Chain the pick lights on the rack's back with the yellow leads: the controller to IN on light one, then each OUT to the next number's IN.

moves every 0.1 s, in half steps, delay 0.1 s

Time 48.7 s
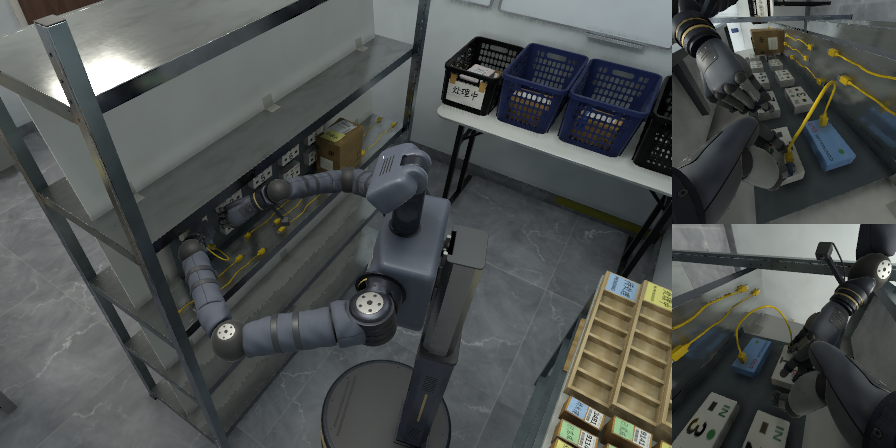C545 R419770526433557547443500418012t515528625i515566626m506543574r490540566l479539560e521765572 L395772508435558549442503419004t516467624i516440626m507455563r490457556l478458551e448742395

L534474468t500502499i499496499e502466452
R504502499500502500500 L540468457t500506500i499493500m500500502r500501502l500501501
R508514499500516500500 L528478459500494500500t500505500i500495500m500499504r500502505l500501504
R512526502500532500500 L508492467498486500500i500497500m500500505r500501504l500501503
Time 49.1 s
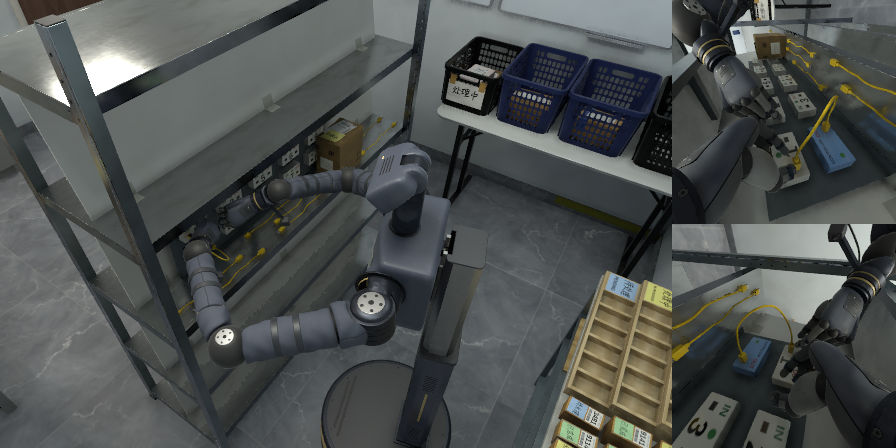C545 R419770526434557549441500419012t515528625i515566626m506543574r490540566l479539560e521766571 L402767501434557549443503418011t515471624i515435626m507455564r490457557l478459552e449735385

R514532502500538500500 L498500471498482500500m500503506r500503504l501501505
R516532504500538500500 L497506473500482500500m500503505r500502504
R516532502500538500500 L501512474500482500500m500501504l501501504
R516532500502538500500 L503514474498482500500m499499503r500500502l500500502
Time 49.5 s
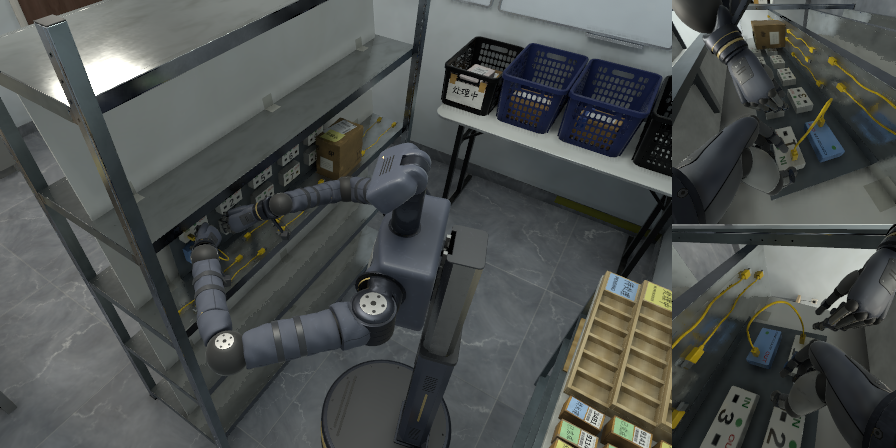C545 R423777527450558564421500438012t515528625i515566626m506543574r490540566l479539560e518773564 L402768494428558539454502411012t515473624i515433626m507458571r490461563l479460557e450730379

R516532500502538500500 L503518476498482500500i500501500m500500502r500500502l500500502
R516532500500538500500 L501524478500482500500m500499502l500500501
R514530502500538500500 L499526480500482500500r500499501
R514530504502538500500 L499528478500482500500
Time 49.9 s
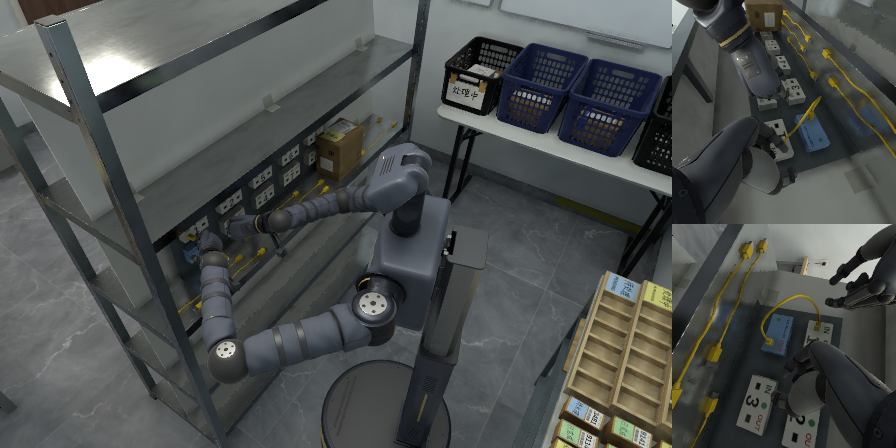C545 R427784528470557576407500463012t515528625i515566626m506543574r490540566l479539560e515779555 L403772488424558529466502406012t515473624i515434626m507457574r490461566l479461559e451735376

R514532504502538500500 L501530478500482500500
R516532504500538500500 L503532478500482500500
R516532504500538500500 L501534478500482502500
R514532504500538498500 L501536478498482502500
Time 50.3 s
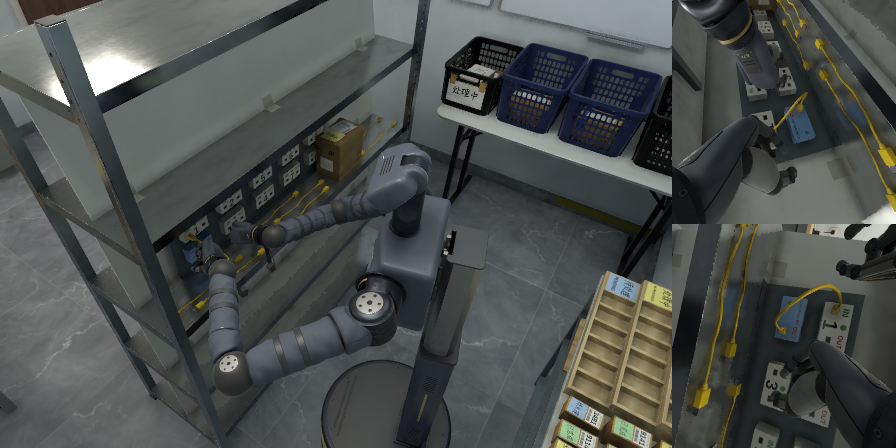C545 R431791529493557582400500492012t515528625i515566626m506543574r490540566l479539560e512783546 L403779483420558518480502402013t515473624i515434626m507456574r490460566l479461560e453745374

R514532504500538498500 L501538478498482500500
R513532506500536500500e484504468 L503538478500482500500
R513532506500536500500 L505538478500482502500
R513530508500538500500 L505540478498482502500
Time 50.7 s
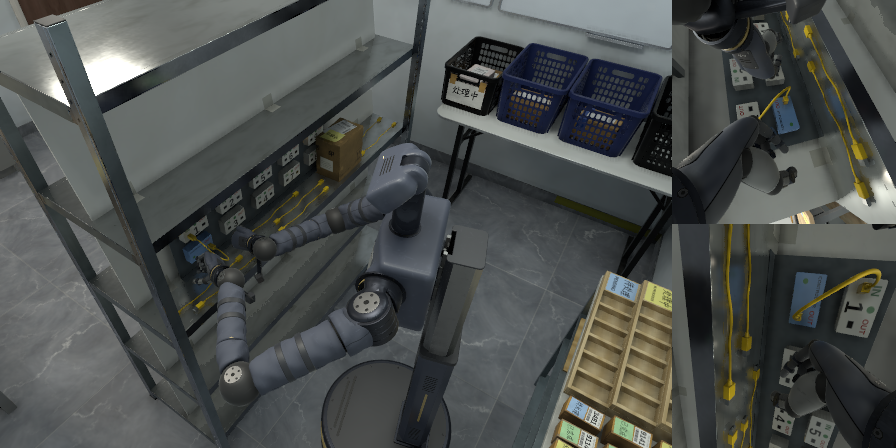C545 R435799530517557580402500521012t515528625i515566626m506543574r490540566l479539560e509785538 L403787477419558506493501400013t515473624i515434626m507456574r490460566l479461560e456753373

R513530508500538500500 L503540478498482500500e510528499
R513530506500538500500e495516449 L503540476500482500500e510526499
R513530506500538500500e503528430 L503538478500482500500
R516530504502534500500e507526428 L501534480500484500500
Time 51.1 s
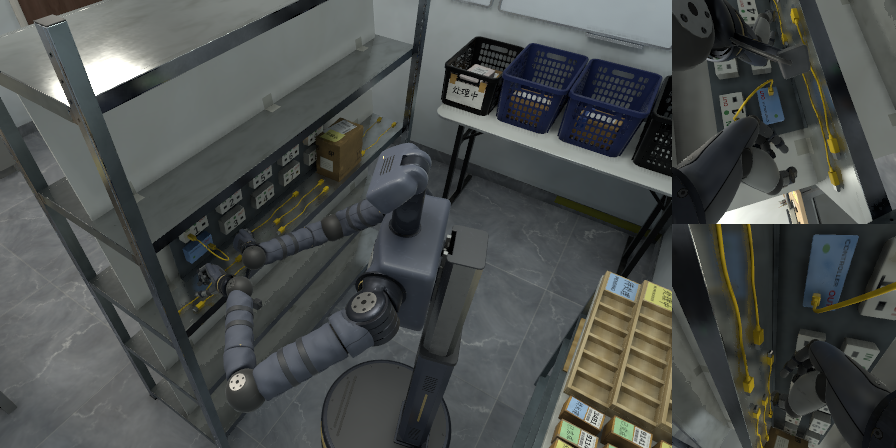C545 R438804532537558573411500545012t515528625i515566626m506543574r490540566l479539560e507786531 L404795473418558496506501400013t515473624i515434626m507456574r490460566l479461560e458758372

R510518501502520500500e504514456 L500520488500490502500
R504506501e502504486
hold
R500500502
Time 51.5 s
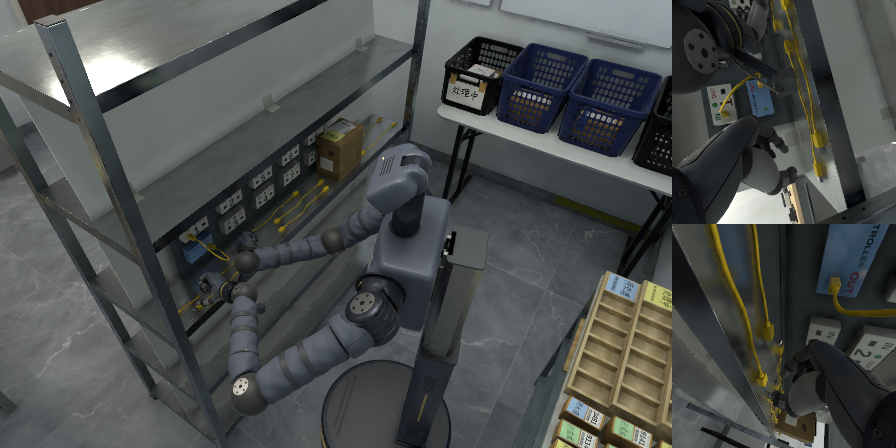C545 R441809532549557566420500559012t515528625i515566626m506543574r490540566l479539560e508790521 L404800469419557489513501401013t515473624i515434626m507456574r490460566l479461560e459761373

R500504502
R500518502e499500506
R501534504500502500500e501498510
R501534504e501500504
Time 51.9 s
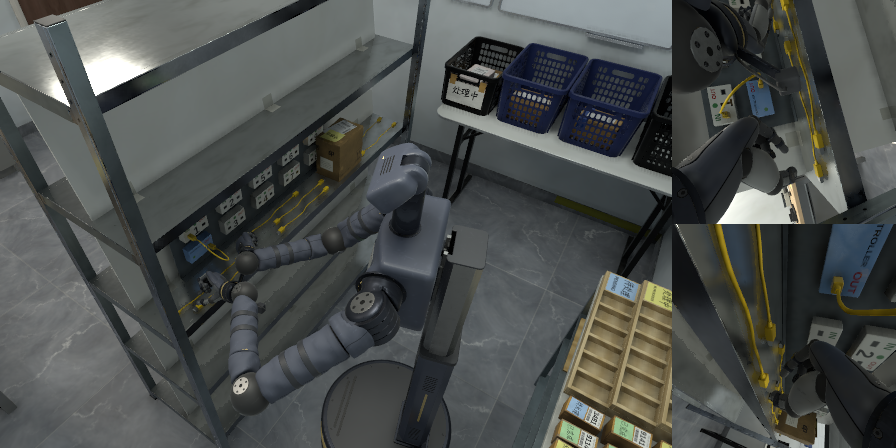C545 R441812532549557566419500559012t515528625i515566626m506543574r490540566l479539560e508790522 L404800470419557489513501401013t515473624i515434626m507456574r490460566l479461560e459761373

R502528502
R502516500
hold
R500502500
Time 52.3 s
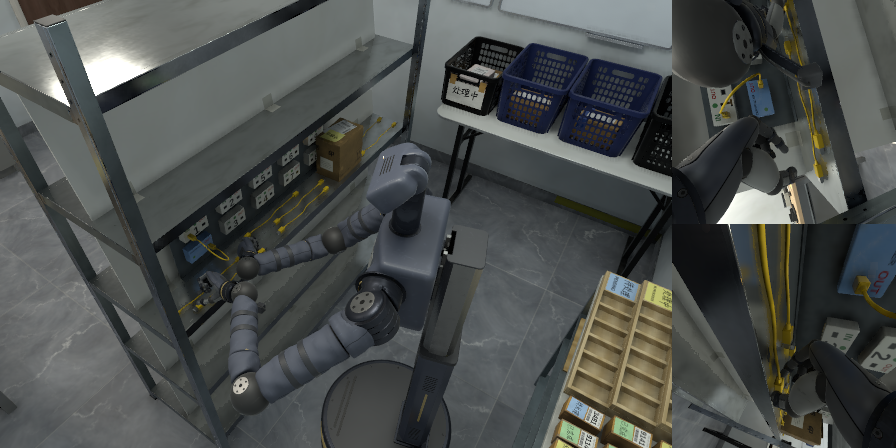C545 R441816533549557566420500560012t515528624i515566626m506543574r490540566l479539560e509790522 L404800470419557489513501401013t515473624i515434626m507456574r490460566l479461560e459761373

Rt500499500
Rt501505500i501495500
Ri501494500
Rt501506500i501493500
Rt501505500i501492500
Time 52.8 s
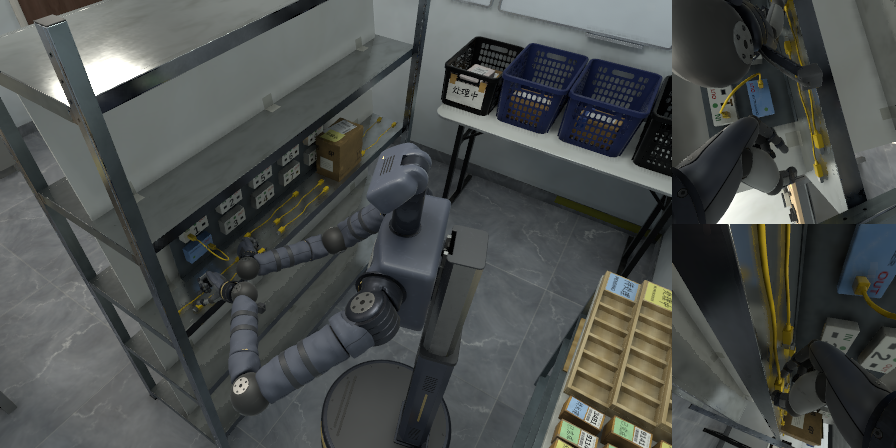C545 R441816533549557566420500560007t515531625i515563626m506543574r490540566l479539560e509790522 L404800470419557489513501401013t515473624i515434626m507456574r490460566l479461560e459761373

R500500500t500505500i500492500
R500494500t500503500
R500484500498498498500t500505498i501492497m500500499l500501499 L500500500500498500500
R498472500500486500500t501510497i502490496m501500497r500500497l501500497 L499504504500494500500
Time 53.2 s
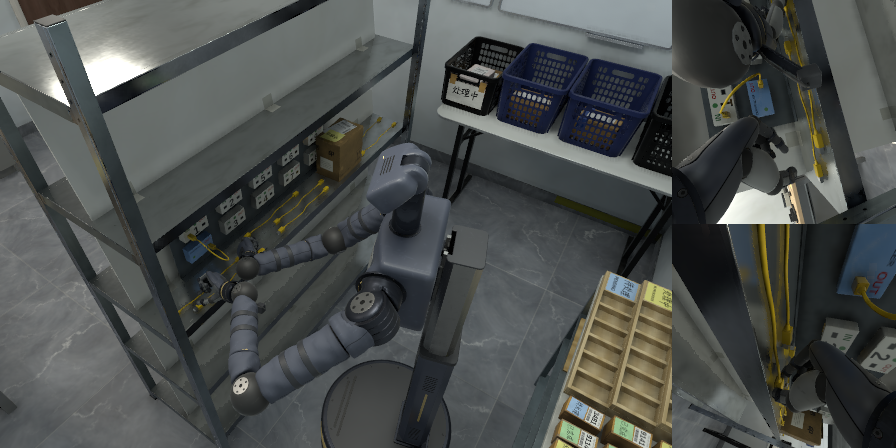C545 R441816533549557566420500560004t515532625i515559627m506543574r490540566l479539560e508790522 L404800470419557489513501401013t515473624i515434626m507456574r490460566l479461560e459761373

R497468496500472500500t501509497i501493497 L499508508500490500500
R499476494500464500500m500500497r500500497l501500497 L499508510500488500500
R499484494500464500500m500500497r500500497l500500497 L501506510500488500500
R497490494500466500500t501507498m500500497r500500497 L501508510498488500500
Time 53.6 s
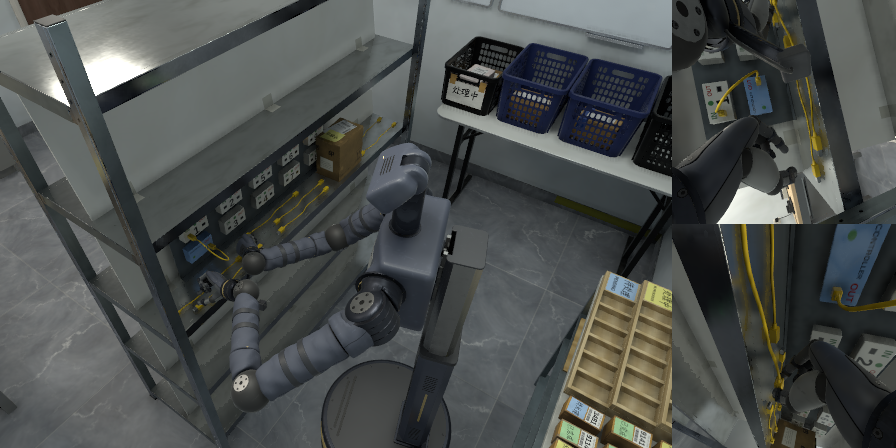C545 R440810532534557575409500541003t515533624i516559626m506544571r490540563l479539556e513792529 L403801471420557483521501402013t515473624i515434626m507456574r490460566l479461560e459764377

R497494492500466500500 L501510510500488500500
R497496492500464500500m500500497r500501498l500501498 L499510508500488500500
R497496494500464500500 L499510508500488500500
R499498494500466500500 L499510508500488500500
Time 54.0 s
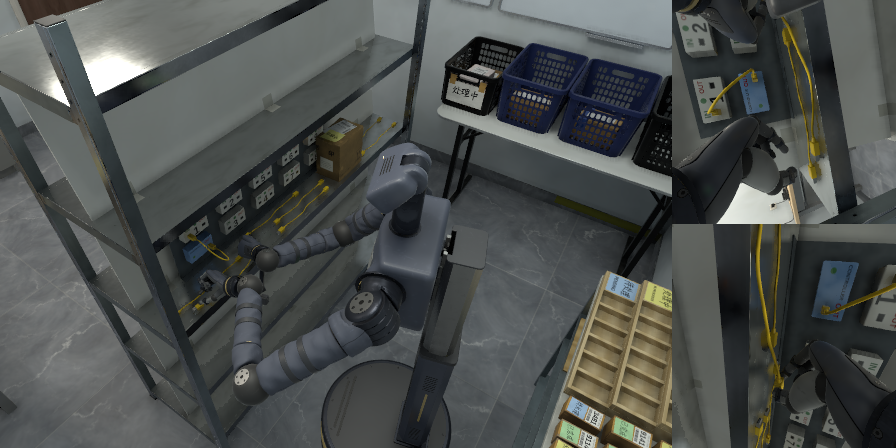C545 R438808530515557581402500518003t515533624i516559626m507544568r490540560l479539554e518794535 L403803472422557477529500404013t515473624i515434626m507456574r490460566l479461560e458767381

R499498494500466500500m500501498r499501499l500501499e525498544 L501510508500488500500
R497496496500464500500 L499510508500488500500
R496496497500464500500 L499510508500488500500
R497498496500466500500t501509497i502491497r500501499 L499510508500488500500
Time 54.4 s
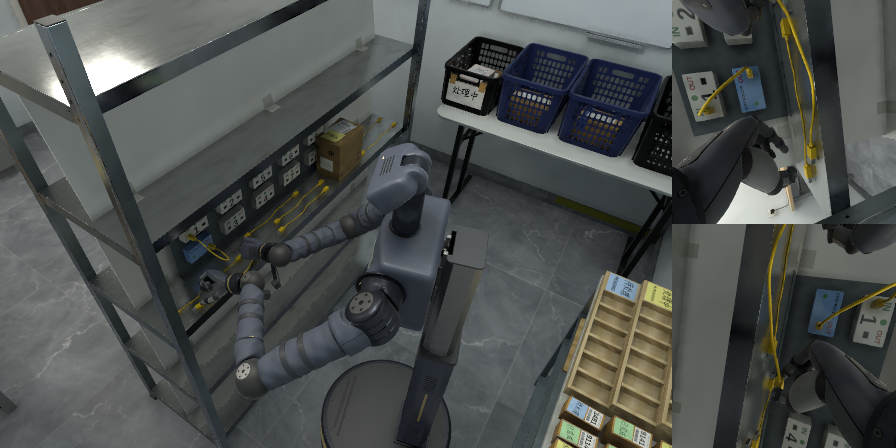C545 R437808529493557582400500491004t515533624i516559626m507545565r490541559l478541553e523794544 L403805474424558470537500407013t515473624i515434626m507456574r490460566l479461560e458769387

R497498496500466500500t500507498i501492498 L501510508500488500500
R497498496498464500500 L501510510500488500500
R497498496498464500500t501508498i501492497 L499510510500488500500
R496498497500466500500 L497510508500488502500
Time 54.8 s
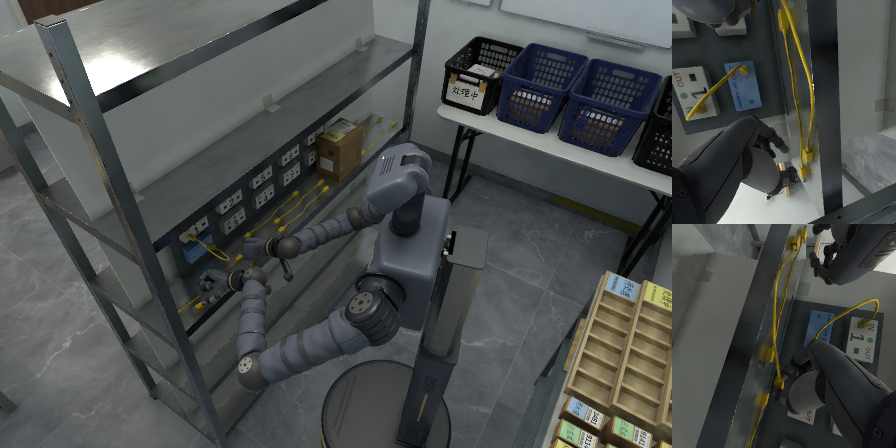C545 R435807528472557577406501465004t515533624i516559626m507545565r490542558l478541553e529792553 L403808476427558463546500411013t515473624i515434626m507456574r490460566l479461560e459772393

R496498497500468500500t501507498 L499508508500490502500
R498498498500480500500 L499506504500494500500
hold
R498500498498498500500i501493498 L500500498
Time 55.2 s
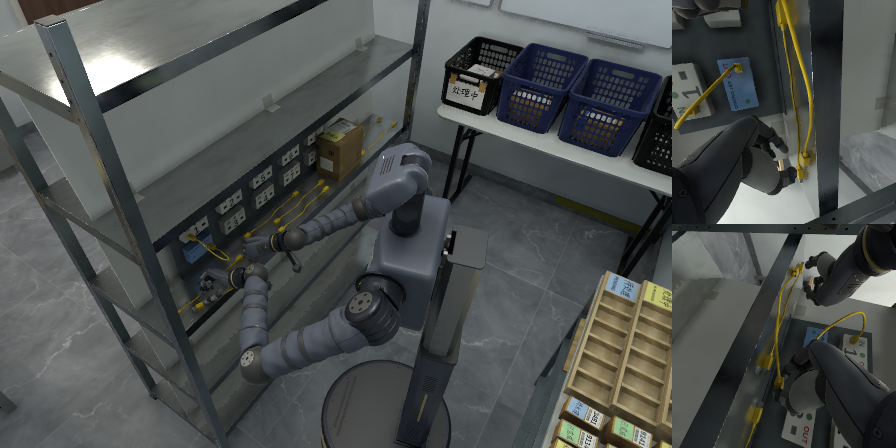C545 R434807527456557569416501446004t515533624i516559626m507545565r490542558l478541553e533788560 L403810477430557458552501415013t515473624i515434626m507456574r490460566l479461560e459774397

hold
hold
hold
L490506497498488500500
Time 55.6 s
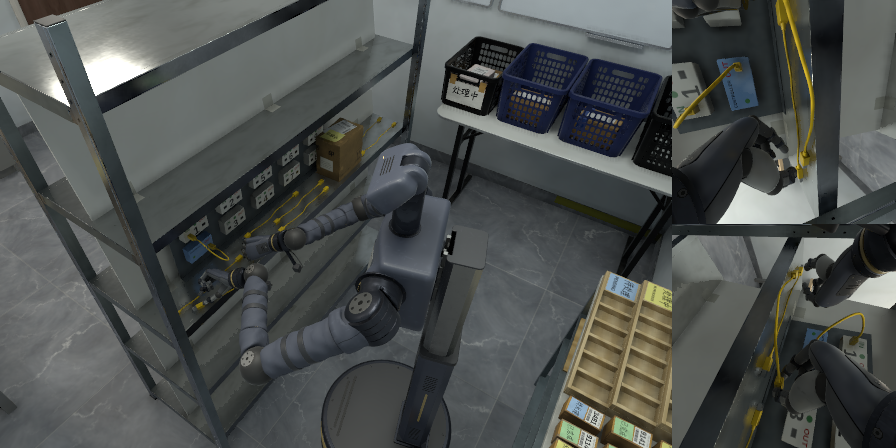C545 R434807527455557568417500445004t515533624i516559626m507545565r490542558l478541553e534788561 L403810477430557458552501415013t515473624i515434626m507456574r490460566l479461560e459774397

L481512491498480500500
L486520496500486500500
L494524499
L500526500e501504504
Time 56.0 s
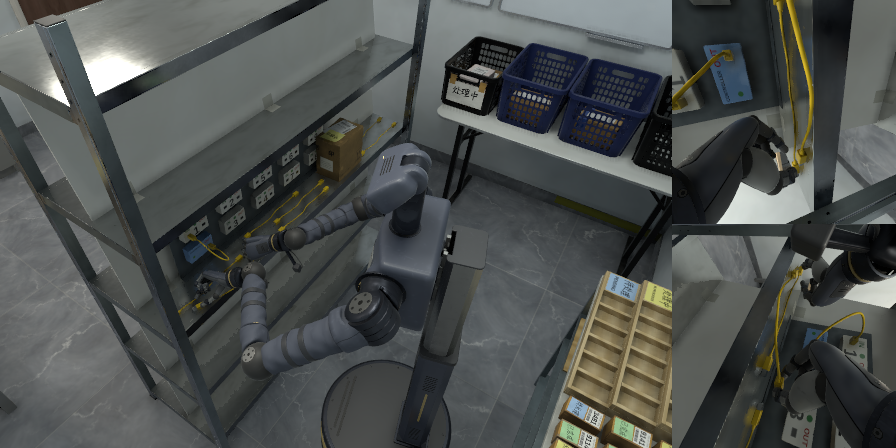C545 R434807527455557568417500445004t515533624i516559626m507545565r490542558l478541553e534788561 L400812476435557450560500420013t515473624i515434626m507456574r490460566l479461560e460775401

L500524500
L500514500
hold
hold
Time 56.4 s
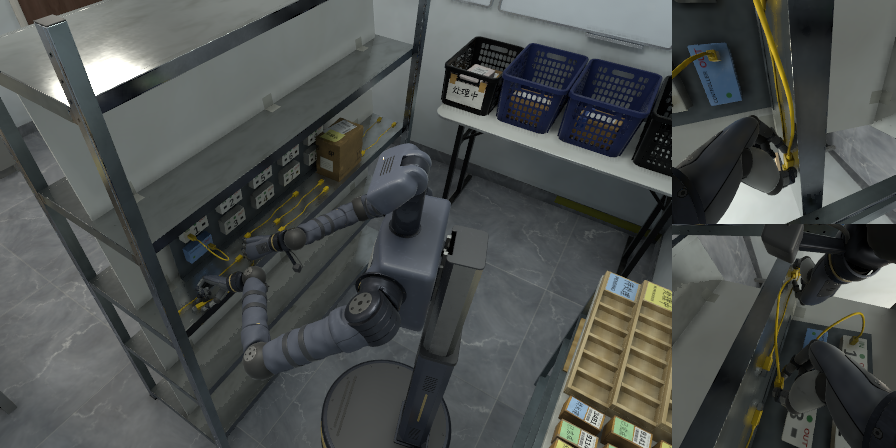C545 R434807527455557568417500445004t515533624i516559626m507545565r490542558l478541553e534788561 L400817476435557450560500420013t515473624i515434626m507456574r490460566l479461560e460776402

Lt500497501i500505500
Li500506500
Lt500496500i500506500
Lt500494500i500506500
